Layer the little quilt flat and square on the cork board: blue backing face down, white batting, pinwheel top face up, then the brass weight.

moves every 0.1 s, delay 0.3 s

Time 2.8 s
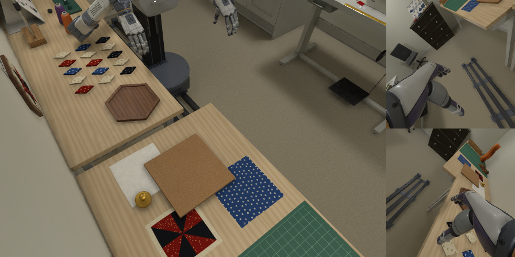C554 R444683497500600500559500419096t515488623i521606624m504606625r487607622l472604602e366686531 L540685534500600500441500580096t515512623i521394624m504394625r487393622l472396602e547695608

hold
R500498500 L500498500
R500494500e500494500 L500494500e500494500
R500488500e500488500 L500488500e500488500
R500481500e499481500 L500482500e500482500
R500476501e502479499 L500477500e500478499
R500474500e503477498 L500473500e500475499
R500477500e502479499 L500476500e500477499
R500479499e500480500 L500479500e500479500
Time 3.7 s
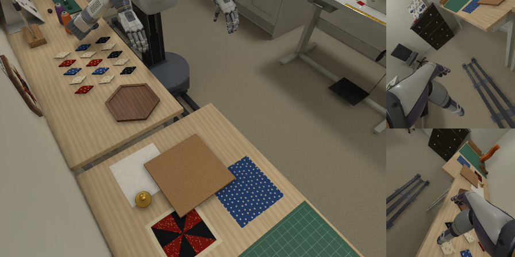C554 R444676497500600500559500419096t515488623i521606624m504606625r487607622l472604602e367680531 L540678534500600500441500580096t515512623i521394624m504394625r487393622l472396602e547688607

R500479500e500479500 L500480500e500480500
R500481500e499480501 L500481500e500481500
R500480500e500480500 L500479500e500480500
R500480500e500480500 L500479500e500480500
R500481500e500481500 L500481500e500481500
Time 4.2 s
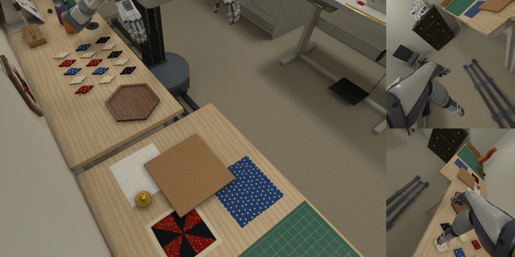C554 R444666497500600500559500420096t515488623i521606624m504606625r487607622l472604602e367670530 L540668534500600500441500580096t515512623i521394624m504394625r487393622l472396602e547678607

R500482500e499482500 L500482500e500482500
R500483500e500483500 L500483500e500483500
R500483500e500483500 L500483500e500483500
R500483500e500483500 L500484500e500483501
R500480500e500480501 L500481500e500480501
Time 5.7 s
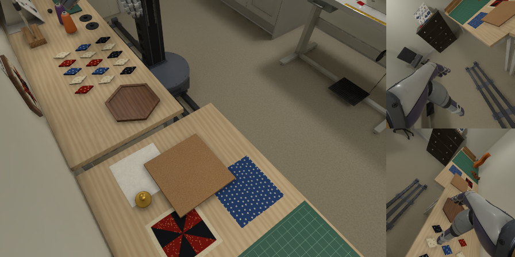C554 R444638497500600500559500420096t515488623i521606624m504606625r487607622l472604602e367641531 L540639534500600500441500580096t515512623i521394624m504394625r487393622l472396602e547649608

hold
hold
hold
hold
B503500500
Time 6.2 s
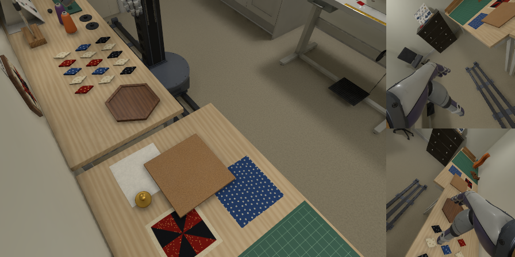C554 R444637497500600500559500419096t515488623i521606624m504606625r487607622l472604602e366640531 L540639533500600500441500580096t515512623i521394624m504394625r487393622l472396602e547649608

B508500500
B514500500
B519500500
B524500500
B529499500
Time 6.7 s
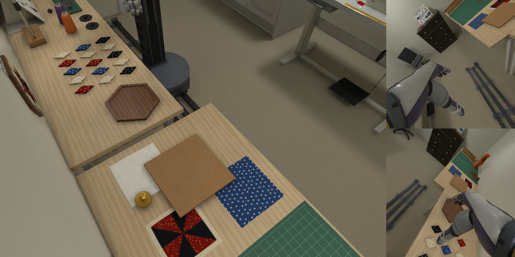C554 R445637496500600500559500419096t515488623i521606624m504606625r487607622l472604602e368640529 L541638532500600500441500580096t515512623i521394624m504394625r487393622l472396602e549649605

B533499500
B537500500
B542500500
B547499500
B551499500
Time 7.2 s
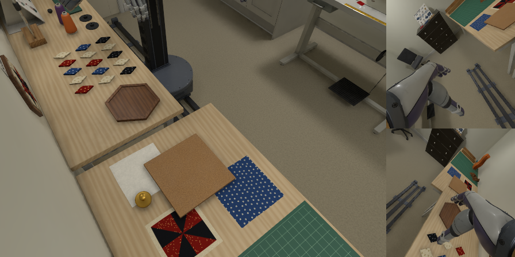C554 R453637484500600500559500419096t515488623i521606624m504606625r487607622l472604602e377640517 L549638521500600500441500580096t515512623i521394624m504394625r487393622l472396602e558649593

B554500500
B558500500
B562499500
B565499500
B567499500
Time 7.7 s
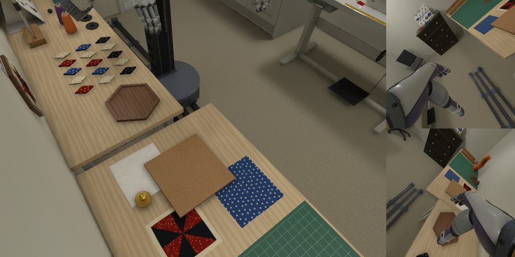C554 R469637462500600500559500419096t515488623i521606624m504606625r487607622l472604602e392640495 L566638498500600500441500580096t515512623i521394624m504394625r487393622l472396602e573649572

B571499500
B572499500
B575499501
B576499501
B577499500
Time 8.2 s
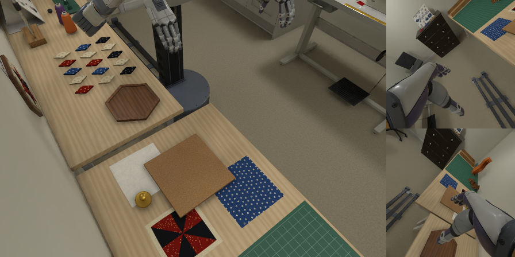C554 R487637436500600500559500419096t515488623i521606624m504606625r487607622l472604602e412640467 L584638473500600500441500580096t515512623i521394624m504394625r487393622l472396602e593649544

B579499500
B581499500
B580499500
B580499500
B580499500
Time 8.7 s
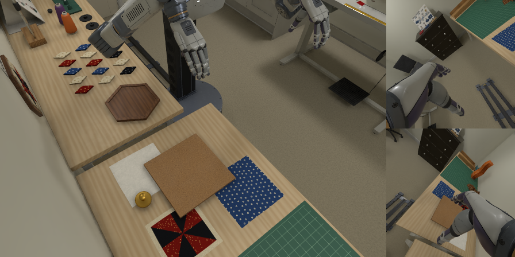C554 R511637404500600500559500420096t515488623i521606624m504606625r487607622l472604602e436640434 L607638441500600500441500580096t515512623i521394624m504394625r487393622l472396602e617649511

B580499500
B578499500
B578499500
B576499500
B573499500
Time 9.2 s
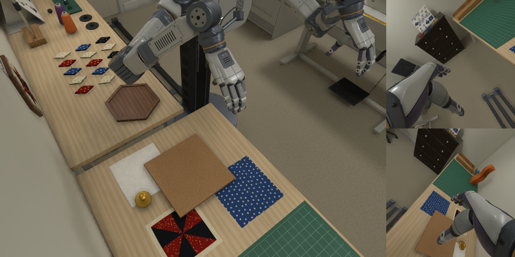C554 R535637371500600500559500420096t515488623i521606624m504606625r487607622l472604602e460640401 L631638407500600500441500580096t515512623i521394624m504394625r487393622l472396602e640649478

B573499500
B569499500
B568499500
B564499500
B561499500
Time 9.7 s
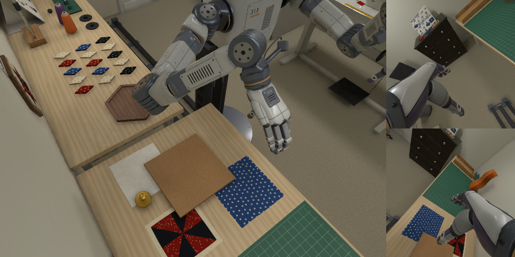C554 R557637340500600500559500420096t515488623i521606624m504606625r487607622l472604602e481640371 L653638377500600500441500580096t515512623i521394624m504394625r487393622l472396602e662649448

B557499500
R499499501 B553499500
B549500501
B545500501
B542499500
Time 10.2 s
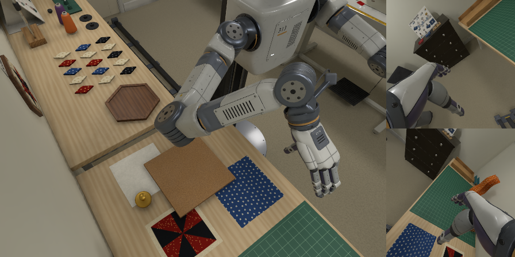C554 R575637314500600500559500420096t515488623i521606624m504606625r487607622l472604602e499640346 L672639351500600500441500580096t515512623i521394624m504394625r487393622l472396602e680649423

B537499500
B532500500
B527500500
B522499500
B517499500
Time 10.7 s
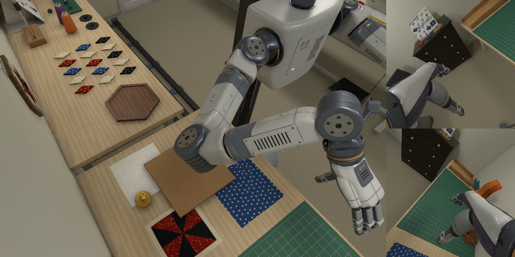C554 R589637295500600500560500420096t515488623i521606624m504606625r487607622l472604602e511640329 L685639332500600500440500580096t515512623i521394624m504394625r487393622l472396602e692649407

B512500500
B507501500
B503500499
B500499495
B500500488
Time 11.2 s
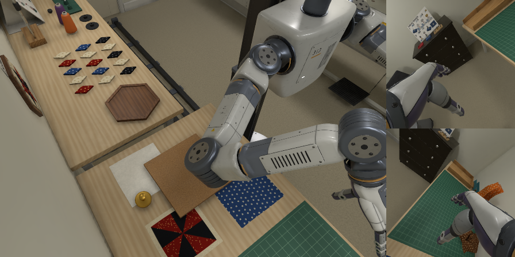C554 R593637289500600500560500420096t515488623i521606624m504606625r487607622l472604602e516640323 L690639326500600500440500580096t515512623i521394624m504394625r487393622l472396602e697649400

B500501480
B500500472
B500500464
B500500458
B501500451
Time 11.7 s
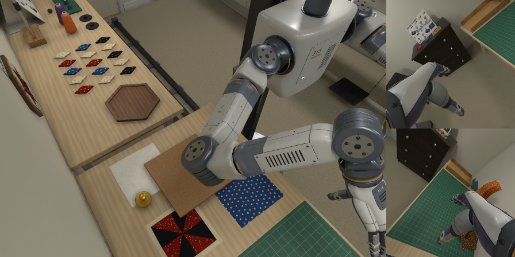C554 R586637289500600500555500417096t515488623i521606624m504606625r487607622l472604602e510640327 L684639321500600500445500583096t515512623i521394624m504394625r487393622l472396602e694649394

B500500444
B500500438
B500500433
B500500429
B500500424
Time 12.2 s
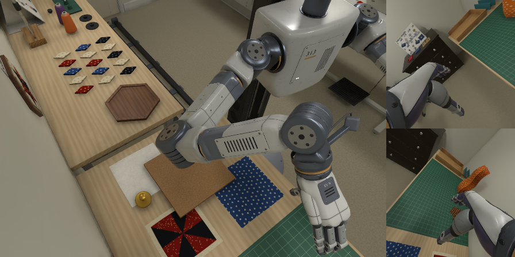C554 R561637291500600500542500409096t515488623i521606624m504606625r487607622l472604602e490640343 L663639307500600500458500591096t515512623i521394624m504394625r487393622l472396602e683649376

B500500420
B500500417
B500500415
B500500412
B500500412
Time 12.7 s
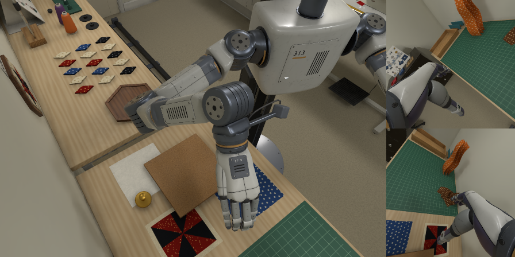C554 R522637304500600500516500401096t515488623i521606624m504606625r487607622l472604602e466640373 L624639293500600500484500599096t515512623i521394624m504394625r487393622l472396602e661648354

B500500410
B500500411
B500500410
B500500412
B500500414
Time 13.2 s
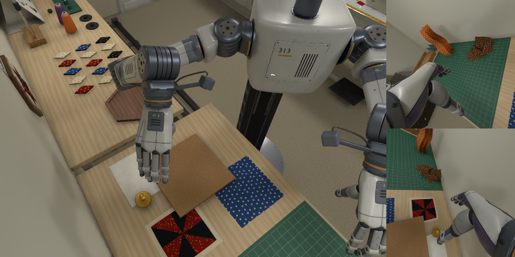C554 R478637336500600500482500402096t515488623i521606624m504606625r487607622l472604602e450640415 L570639290500600500518500598096t515512623i521394624m504394625r487393622l472396602e629648336

B500500417
B500500420
B500500426
B500500430
B500500433
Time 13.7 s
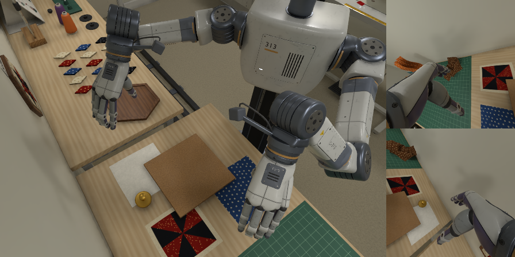C554 R452637370500600500456500410096t515488623i521606624m504606625r487607622l472604602e447640458 L529638301500600500544500590096t515512623i521394624m504394625r487393622l472396602e595648329

B500500439
B500500446
B500500453
B500500459
B500500465
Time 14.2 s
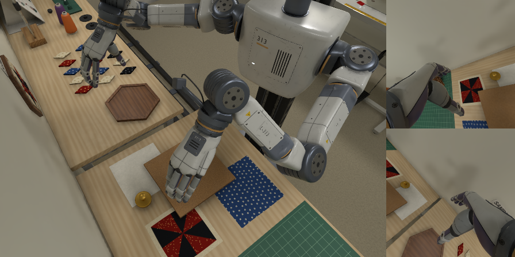C554 R438637405500600500436500423096t515488623i521606624m504606625r487607622l472604602e454640490 L496638320500600500564500577096t515512623i521394624m504394625r487393622l472396602e568648331

B500500473
B500500481
B500500489
hold
hold
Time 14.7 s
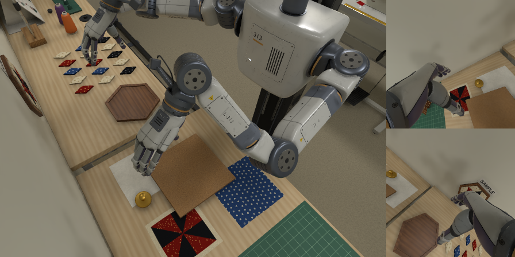C554 R434637425500600500426500432096t515488623i521606624m504606625r487607622l472604602e460640505 L481638333500600500574500568096t515512623i521394624m504394625r487393622l472396602e555649334

hold
hold
hold
hold
Li499500500m500510500r500504501
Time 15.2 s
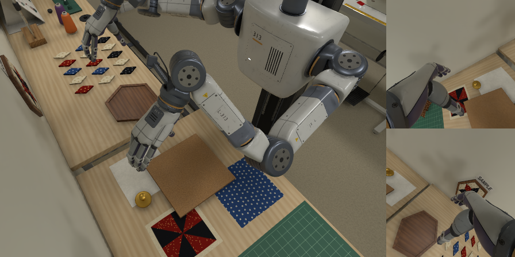C554 R434637426500600500426500433096t515488623i521606624m504606625r487607622l472604602e460640506 L480638334500600500574500567096t515512623i521394624m504394625r487393622l472396602e555649334

Li497500500m500534493r500524499l501512505
Li495500500m501554471r501557481l505543504
Li495500500m502547457r502558455l507562480
Lm502524463r503535451l505547456
Lr501509470l502519459
Lm500502493l500501478
Lm500500495r500500498l501500495
